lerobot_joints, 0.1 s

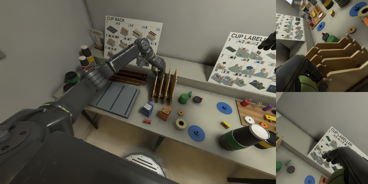R joints 92 47 -46 106 -109 112 -134, 475 -242 433, 0 0 -100, 100 0 0, 96, tips 15 -12 123, 21 106 124, 4 106 125, -13 107 122, -28 104 102. L joints 65 20 -51 62 80 -73 -60, 612 83 137, 17 2 -98, -10 100 0, 0, tips 15 -41 122, 16 -55 124, 4 -56 124, -12 -56 122, -28 -55 109. Torso joints 425. Base. Head 20 52. Camera 95 25 607, 58 21 -79, 34 -94 0
{"right_j1.pos": 92.1, "right_j2.pos": 47.0, "right_j3.pos": -45.9, "right_j4.pos": 106.0, "right_j5.pos": -108.9, "right_j6.pos": 111.5, "right_j7.pos": -133.7, "right_grip.pos": 100, "right_thumb_x.pos": 15.0, "right_thumb_y.pos": -11.9, "right_thumb_z.pos": 123.1, "right_index_x.pos": 21.1, "right_index_y.pos": 105.6, "right_index_z.pos": 124.2, "right_middle_x.pos": 4.0, "right_middle_y.pos": 106.2, "right_middle_z.pos": 125.3, "right_ring_x.pos": -12.5, "right_ring_y.pos": 106.7, "right_ring_z.pos": 121.6, "right_little_x.pos": -28.1, "right_little_y.pos": 104.4, "right_little_z.pos": 102.2, "left_j1.pos": 64.6, "left_j2.pos": 20.1, "left_j3.pos": -51.2, "left_j4.pos": 61.6, "left_j5.pos": 79.9, "left_j6.pos": -73.2, "left_j7.pos": -59.6, "left_grip.pos": 0, "left_thumb_x.pos": 14.6, "left_thumb_y.pos": -40.9, "left_thumb_z.pos": 122.3, "left_index_x.pos": 16.3, "left_index_y.pos": -55.5, "left_index_z.pos": 124.1, "left_middle_x.pos": 4.3, "left_middle_y.pos": -56.4, "left_middle_z.pos": 124.2, "left_ring_x.pos": -12.4, "left_ring_y.pos": -56.4, "left_ring_z.pos": 121.7, "left_little_x.pos": -27.9, "left_little_y.pos": -54.7, "left_little_z.pos": 108.9, "t1.pos": 425.3, "forward.pos": 0.0, "left.pos": 0.0, "turn_left.pos": 0.0, "pan.pos": 20.1, "tilt.pos": 52.0}

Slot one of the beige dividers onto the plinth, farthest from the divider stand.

{"right_j1.pos": 92.1, "right_j2.pos": 47.0, "right_j3.pos": -45.9, "right_j4.pos": 106.1, "right_j5.pos": -108.9, "right_j6.pos": 111.5, "right_j7.pos": -133.7, "right_grip.pos": 100, "right_thumb_x.pos": 14.9, "right_thumb_y.pos": -11.9, "right_thumb_z.pos": 123.1, "right_index_x.pos": 21.1, "right_index_y.pos": 105.6, "right_index_z.pos": 124.2, "right_middle_x.pos": 3.9, "right_middle_y.pos": 106.2, "right_middle_z.pos": 125.3, "right_ring_x.pos": -12.6, "right_ring_y.pos": 106.7, "right_ring_z.pos": 121.6, "right_little_x.pos": -28.2, "right_little_y.pos": 104.3, "right_little_z.pos": 102.2, "left_j1.pos": 64.9, "left_j2.pos": 20.4, "left_j3.pos": -51.0, "left_j4.pos": 62.0, "left_j5.pos": 79.9, "left_j6.pos": -73.5, "left_j7.pos": -59.1, "left_grip.pos": 0, "left_thumb_x.pos": 19.7, "left_thumb_y.pos": -72.1, "left_thumb_z.pos": 105.1, "left_index_x.pos": 20.1, "left_index_y.pos": -36.3, "left_index_z.pos": 115.3, "left_middle_x.pos": 4.1, "left_middle_y.pos": -49.4, "left_middle_z.pos": 120.5, "left_ring_x.pos": -12.0, "left_ring_y.pos": -51.9, "left_ring_z.pos": 119.9, "left_little_x.pos": -27.7, "left_little_y.pos": -54.2, "left_little_z.pos": 108.7, "t1.pos": 425.4, "forward.pos": 0.0, "left.pos": 0.0, "turn_left.pos": 0.0, "pan.pos": 20.0, "tilt.pos": 52.0}
